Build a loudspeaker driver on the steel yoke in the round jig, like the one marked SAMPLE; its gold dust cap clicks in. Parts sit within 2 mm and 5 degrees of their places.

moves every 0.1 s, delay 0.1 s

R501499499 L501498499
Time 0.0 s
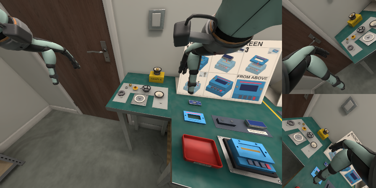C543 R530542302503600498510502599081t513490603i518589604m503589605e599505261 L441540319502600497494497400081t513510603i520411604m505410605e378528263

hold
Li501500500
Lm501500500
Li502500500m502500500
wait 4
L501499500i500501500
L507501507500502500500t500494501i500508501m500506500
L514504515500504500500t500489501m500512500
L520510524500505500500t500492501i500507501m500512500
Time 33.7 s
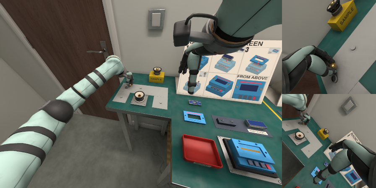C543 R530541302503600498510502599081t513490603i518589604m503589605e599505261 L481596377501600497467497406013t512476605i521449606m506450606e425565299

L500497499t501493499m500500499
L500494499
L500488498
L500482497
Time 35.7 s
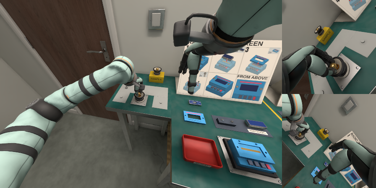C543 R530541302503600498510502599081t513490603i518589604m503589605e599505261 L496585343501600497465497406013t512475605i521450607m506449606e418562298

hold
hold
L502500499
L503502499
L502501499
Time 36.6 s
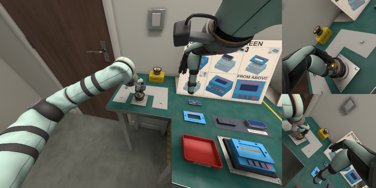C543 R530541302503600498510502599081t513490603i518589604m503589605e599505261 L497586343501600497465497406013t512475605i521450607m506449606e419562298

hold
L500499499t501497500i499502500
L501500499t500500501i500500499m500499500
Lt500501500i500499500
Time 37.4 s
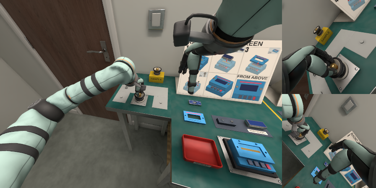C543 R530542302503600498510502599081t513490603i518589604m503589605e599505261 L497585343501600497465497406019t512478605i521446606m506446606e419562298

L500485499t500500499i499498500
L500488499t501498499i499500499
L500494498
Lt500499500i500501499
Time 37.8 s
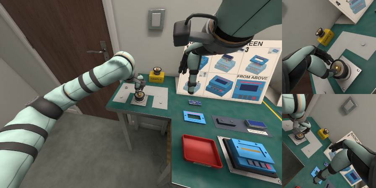C543 R530541302503600498510502599081t513490603i518589604m503589605e599505261 L498581343501600496465497406021t513477604i520444605m506444606e420559299

Lt500499500
Lt500500501m500501500
L499499498t500495500i500504500m500506500
L498500496
L497501496t500494499i500504500m500506499
L498502498t500495500i500505500m500505500
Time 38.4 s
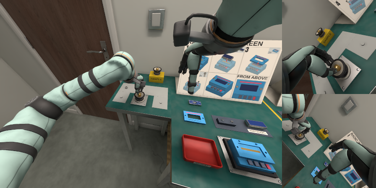C543 R530542302503600498510502599081t513490603i518589604m503589605e599505261 L497582343501600497465497406012t513473605i520448605m506449606e419560298

L500502499t500496500m500503500
L501502499t500498500m500501500
L501503499t501491497i499505499m499505498
L500504498t500499500i500502500m500501500
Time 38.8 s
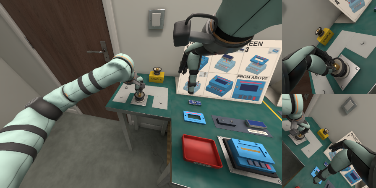C543 R530542302503600498510502599081t513490603i518589604m503589605e599505261 L497583343501600497465497406004t513469604i520452605m506453605e419561298

L499504498t501493498i499503499m500504498
L499505499t501487495i499506497m500506497
L500506499t499502501i500499500m500498501
L500506499t499505502
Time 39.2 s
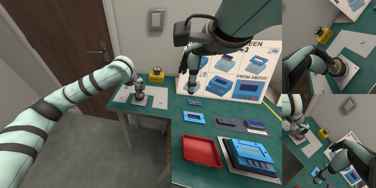C543 R530542302503600498510501599081t513490603i518589604m503589605e599505261 L497585343501600497465498406000t513463603i520454605m505457603e418562299

Lt499506502i500499501
Lt499505501m500496502
L499504499t500504501m500495502
L499500498t500501500i501499501m500495502
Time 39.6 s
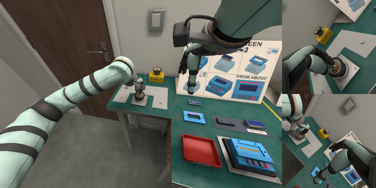C542 R530542302503600498510502599081t513490603i518589604m503589605e599505261 L497585343502600497465498406001t512469605i520454605m505456604e418562299

L499497498t500499500m501495503
L500493499i501499501m501496502
L501492499
Lm500501500
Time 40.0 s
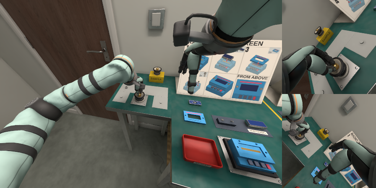C543 R530541302503600498510502599081t513490603i518589604m503589605e599505260 L497583343501600497465497406004t512469605i521453606m506451606e419560298

Li499501499m500502499
hold
Lm500502499
Lt500505500i500494500m500495500
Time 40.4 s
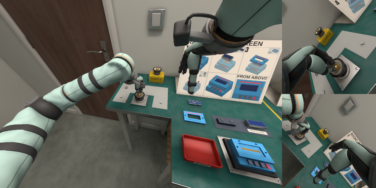C543 R530541302503600498510502599081t513490603i518589604m503589605e599505261 L497583343501600497465497406003t512468605i520454605m506453605e419560299

Lt500508500i500492500m500493500
hold
hold
hold
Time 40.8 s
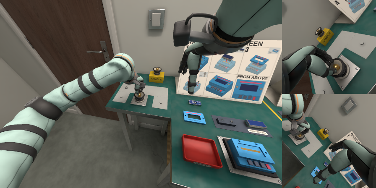C543 R530541302503600498510502599081t513490603i518589604m503589605e599505261 L497583343501600497465497406017t512476605i520446605m506446605e419560299

hold
L499501499
L499505500
L499507500
L500507499
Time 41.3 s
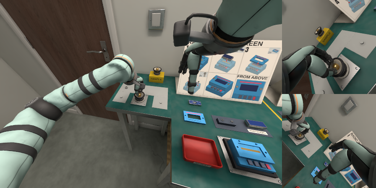C543 R530541302503600498510502599081t513490603i518589604m503589605e599505261 L497585343501600496465497406018t512476605i520446605m506446606e418561298

L500505498
hold
hold
Lm499499500
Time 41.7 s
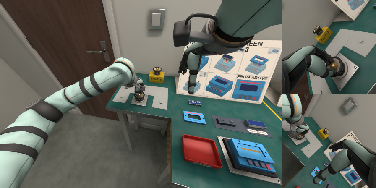C543 R530542302503600498510502599081t513490603i518589604m503589605e599505261 L497586343501600497465497406016t512475604i520446605m506446605e418562298

Lt501500500m499500500
Lt500496500i500505500m500505500
hold
Lt500501500i500499500m500505500
Lt500498499i500501499m500500499
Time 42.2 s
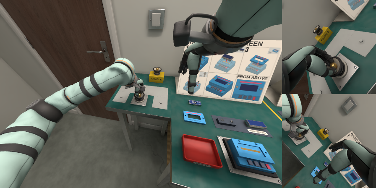C543 R530542302503600498510502599081t513490603i518589604m503589605e599505261 L497586343501600497465497406013t513474605i520447606m506449606e418562298

L500498499
L500497499
L500496499
L500495499
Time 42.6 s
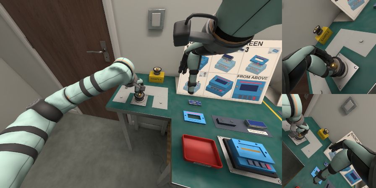C543 R530541302503600498510502599081t513490603i518589604m503589605e599505261 L497586343501600497465497406014t512474604i520447605m506448605e418562298

hold
L500497499
hold
hold
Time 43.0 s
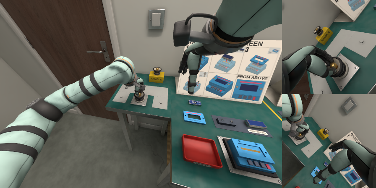C543 R530541302503600498510502599081t513490603i518589604m503589605e599505261 L497585343501600497465497406014t512474604i520447605m506448605e418561298

Lt501498500m500501500
L500501499t500499500i500501500
L500503499t500500499i500499500m500499500
Lt500501500
Lt500501500i500498500m500498500
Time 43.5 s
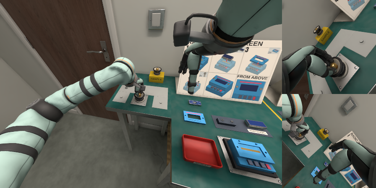C543 R530541302503600498510502599081t513490603i518589604m503589605e599505261 L497586343501600497465497406015t513474604i520446605m506448605e418562298

L500495498t500501500i500499500
L500490498
L500486499t500501500m500499500
L500486499m500499500
